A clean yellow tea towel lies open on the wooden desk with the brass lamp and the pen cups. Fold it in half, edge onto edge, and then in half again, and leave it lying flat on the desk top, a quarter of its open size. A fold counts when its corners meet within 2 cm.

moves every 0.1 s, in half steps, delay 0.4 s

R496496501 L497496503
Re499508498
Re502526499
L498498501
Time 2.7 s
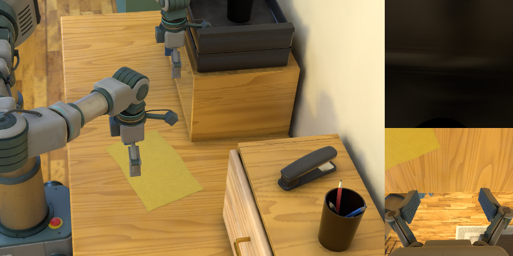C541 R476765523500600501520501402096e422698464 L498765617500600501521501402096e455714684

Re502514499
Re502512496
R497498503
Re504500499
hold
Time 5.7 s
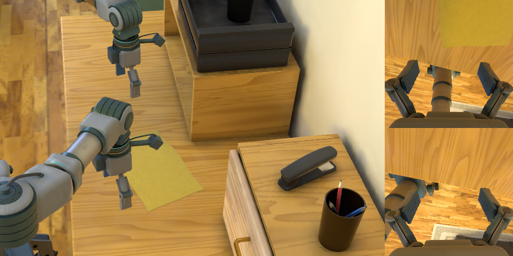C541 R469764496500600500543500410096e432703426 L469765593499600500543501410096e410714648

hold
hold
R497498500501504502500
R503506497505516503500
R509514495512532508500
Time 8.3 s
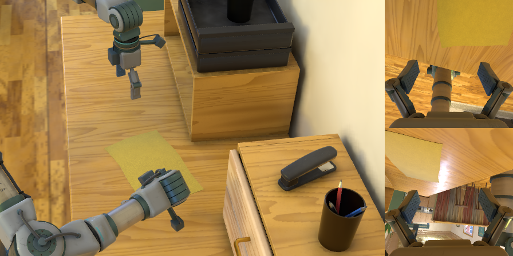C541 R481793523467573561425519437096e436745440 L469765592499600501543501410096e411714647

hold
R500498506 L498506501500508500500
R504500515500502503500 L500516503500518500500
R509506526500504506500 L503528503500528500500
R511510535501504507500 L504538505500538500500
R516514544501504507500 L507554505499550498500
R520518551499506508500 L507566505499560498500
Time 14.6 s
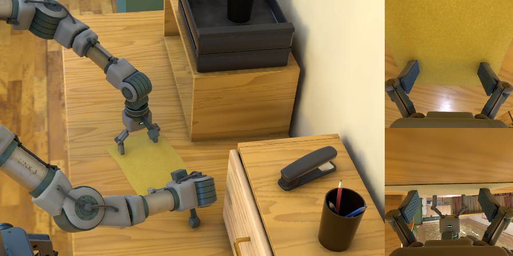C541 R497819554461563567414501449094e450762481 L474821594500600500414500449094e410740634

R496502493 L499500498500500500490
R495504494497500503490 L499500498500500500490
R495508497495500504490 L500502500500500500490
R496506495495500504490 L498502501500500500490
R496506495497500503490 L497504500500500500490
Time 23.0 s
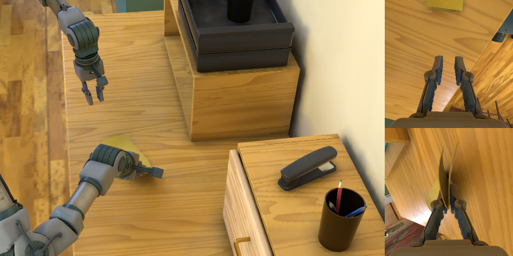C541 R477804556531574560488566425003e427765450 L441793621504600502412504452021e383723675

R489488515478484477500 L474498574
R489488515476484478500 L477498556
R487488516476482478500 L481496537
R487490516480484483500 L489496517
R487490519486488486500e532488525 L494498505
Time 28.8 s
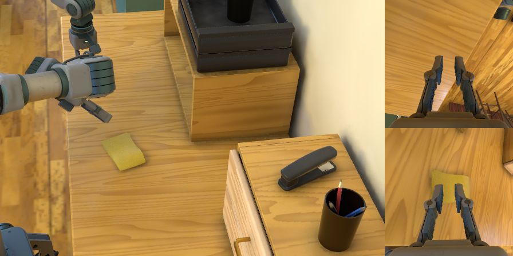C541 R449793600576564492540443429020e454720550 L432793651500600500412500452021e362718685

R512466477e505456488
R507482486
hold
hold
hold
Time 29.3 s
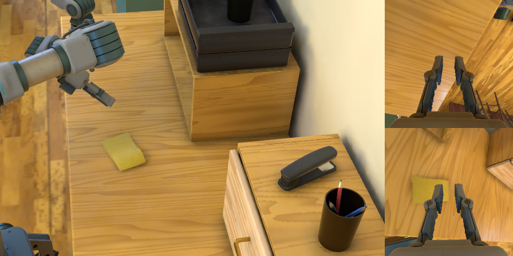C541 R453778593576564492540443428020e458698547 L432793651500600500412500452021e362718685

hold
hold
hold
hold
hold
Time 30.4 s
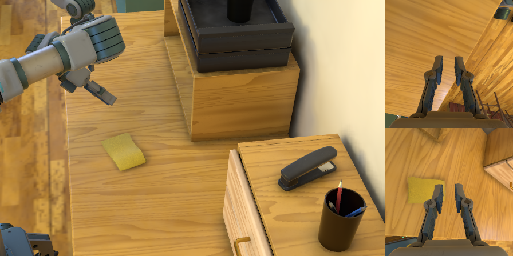C541 R454777592576564491540443428020e458698546 L432793651500600500412500452021e362718685

done
